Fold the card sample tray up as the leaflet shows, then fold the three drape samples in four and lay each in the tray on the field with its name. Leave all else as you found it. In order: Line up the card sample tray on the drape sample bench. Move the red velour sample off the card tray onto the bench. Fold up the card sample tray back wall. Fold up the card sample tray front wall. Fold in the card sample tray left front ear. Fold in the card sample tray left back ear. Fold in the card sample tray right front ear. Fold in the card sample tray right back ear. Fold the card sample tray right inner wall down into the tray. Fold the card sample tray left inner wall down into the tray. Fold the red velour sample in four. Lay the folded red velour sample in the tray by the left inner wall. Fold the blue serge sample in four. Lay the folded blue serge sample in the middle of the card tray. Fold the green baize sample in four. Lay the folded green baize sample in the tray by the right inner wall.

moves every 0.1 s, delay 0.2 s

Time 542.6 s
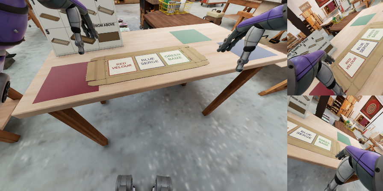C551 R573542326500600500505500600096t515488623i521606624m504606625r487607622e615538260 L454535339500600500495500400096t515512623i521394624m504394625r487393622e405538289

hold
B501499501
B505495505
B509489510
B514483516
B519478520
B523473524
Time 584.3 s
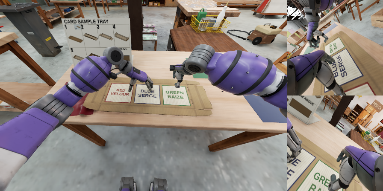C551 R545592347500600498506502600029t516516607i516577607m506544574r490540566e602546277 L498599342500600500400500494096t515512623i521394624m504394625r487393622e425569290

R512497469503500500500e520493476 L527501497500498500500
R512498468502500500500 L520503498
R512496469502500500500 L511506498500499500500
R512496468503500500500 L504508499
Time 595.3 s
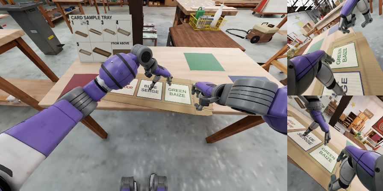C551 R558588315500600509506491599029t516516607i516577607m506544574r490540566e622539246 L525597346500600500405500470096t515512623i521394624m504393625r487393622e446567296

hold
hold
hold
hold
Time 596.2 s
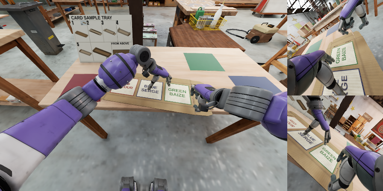C551 R559594316500599517500483599029t516516607i516577607m506544574r490540566e623540242 L522598347500600500402500479096t515512623i521394624m504393625r487393622e444566297

R497514489514490502500 L491507502499509500500
R497513488514491502500 L495507501499505500500
R496513488512491502500 L498508501
R497513493508494501500 L500508500
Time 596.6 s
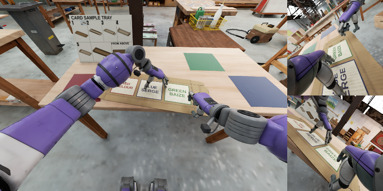C551 R558600313496595532488468594029t516516607i516577607m506544574r490540566e624540236 L518600348500600500400500493096t515512623i521394624m504393625r487393622e444565297

R499513497 L500508500
R499513500501499500500 L500508500
R499513500 L499509500
R500509501
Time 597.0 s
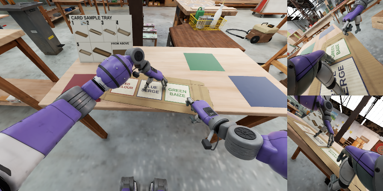C551 R557606310491590543481456588029t516516607i516577607m506544574r490540566e624542233 L518603348501600500400501495096t515512623i521394624m505393625r487393622e444567297

L499508500m499501501
hold
hold
hold
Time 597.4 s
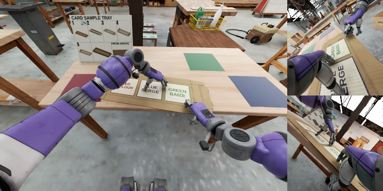C551 R556609311491590543481456588029t516516607i516577607m506544574r490540566e624543233 L518604349502600500400502495096t515513623i521394624m505393625r487393622e444567297

Lm499501502
R501499502
hold
Lt499499500m498501501
R501500501
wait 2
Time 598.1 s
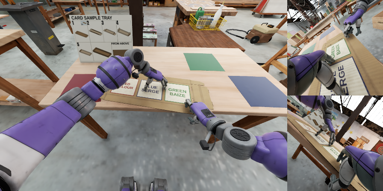C551 R557609311491590543480456588029t516516607i516577607m506544574r490540566e624543233 L518604349503600500400503495096t515513623i521394624m504394625r487393622e444567296

R501501504
R502501508
R502501510
R502500511 Lt500498501
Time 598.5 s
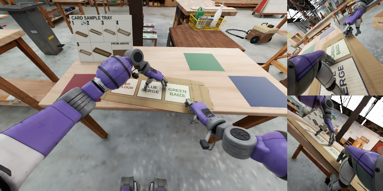C551 R557609312491590543481456588029t516516607i516577607m506544574r490540566e624543234 L518604349503600500400503495096t515513623i521394624m504394625r487393622e444567296

R502500510 Lm498501502
R502501509
R502501506 Lt500498500
hold
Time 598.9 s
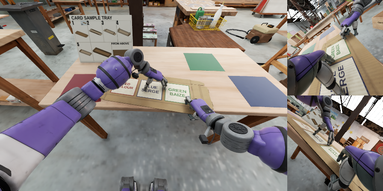C551 R558609316491590543480456588029t516516607i516577607m506544574r490540566e624544235 L518603349503600500400503495096t515512623i521394624m504394626r487393622e444567297

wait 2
Lt500498500m499501500
Lt501498500
Lt501497500
R500501500 Lt501497501m498501501
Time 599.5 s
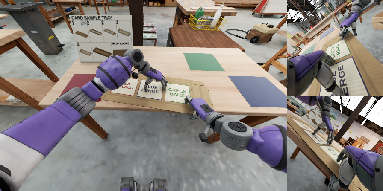C551 R558609316491590543481456588029t516516607i516577607m506544574r490540566e624544235 L518604349503600500400503495096t515511623i521394624m504393625r487393622e444567296

hold
hold
R500501501
hold
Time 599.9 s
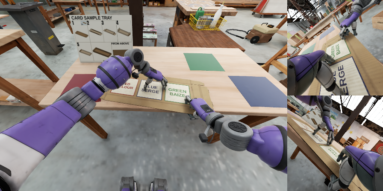C551 R558609316491590543481456588029t516516607i516577607m506544574r490540566e624544235 L518604349502600500400502495096t515511623i521394624m504393625r487393622e444567297

hold
Lm498502501
hold
Lt501497501m498502502
R500498501
R501496501 Lt501497500
R501494501
R500493501
R500491501t499501499
